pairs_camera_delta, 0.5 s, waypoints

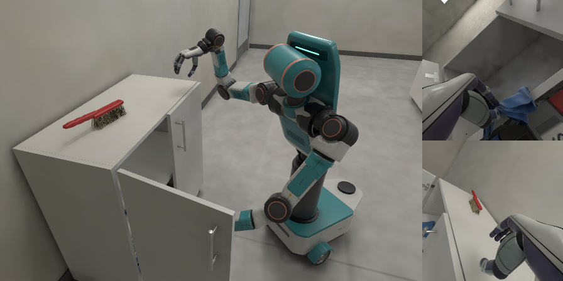R -130 -320 1321, -34 87 37, -85 -11 -52, 48, tips 15 16 122, 21 79 123, 4 79 123, -13 79 120, -28 81 107. L -232 281 1197, -90 13 42, 32 85 42, 1, tips 14 -35 123, 21 -51 119, 4 -51 120, -13 -48 120, -28 -56 107. Camera 1350, 0 -84 -54

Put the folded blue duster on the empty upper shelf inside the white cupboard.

R: position x=+0 y=+0 z=+0 grip=-1 thumb thumb_x=+0 thumb_y=+0 thumb_z=+0 index index_x=+0 index_y=+0 index_z=+0 middle middle_x=+0 middle_y=+0 middle_z=+0 ring ring_x=+0 ring_y=-1 ring_z=+0 little little_x=+0 little_y=+0 little_z=+0 | L: position x=-8 y=-7 z=+1 rotation rx=-4.4 ry=+7.8 rz=-12.1 grip=+34 thumb thumb_x=+1 thumb_y=+13 thumb_z=-2 index index_x=+0 index_y=-24 index_z=+4 middle middle_x=+0 middle_y=-23 middle_z=+3 ring ring_x=+0 ring_y=-23 ring_z=-1 little little_x=+1 little_y=-18 little_z=+1
